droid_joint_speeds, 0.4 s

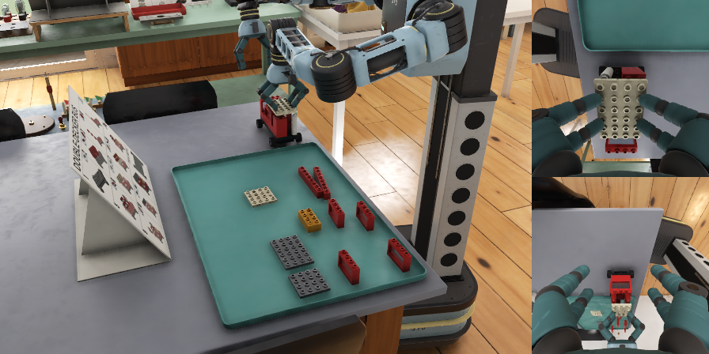R joints 59 57 -52 98 -86 95 23, 471 -241 918, -8 34 -94, -97 -22 1, 80, tips 19 -48 131, 19 48 131, -19 48 131, -19 -48 131. L joints 73 17 -81 98 -106 95 92, 415 -7 866, 0 0 -100, 98 21 0, 41, tips 19 29 114, 19 -29 114, -19 -29 114, -19 29 114. Torso joints 652. Base. Camera 574 1417 1510, -6 -85 -52, -100 9 -3

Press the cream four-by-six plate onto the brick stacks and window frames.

[0.00, 0.00, 0.00, 0.00, 0.00, 0.00, 0.00, 0.29, 0.000, 0.000, 0.000, 0.000, 0.000, 0.000, 0.000, 0.000, 0.000, 0.000, 0.000, 0.000, -0.01, 0.03, -0.01, 0.01, -0.01, -0.02, -0.02, 0.76, 0.000, 0.000, 0.000, 0.000, 0.000, 0.000, 0.000, 0.000, 0.000, 0.000, 0.000, 0.000, 0.000, 0.000, 0.000, 0.000]
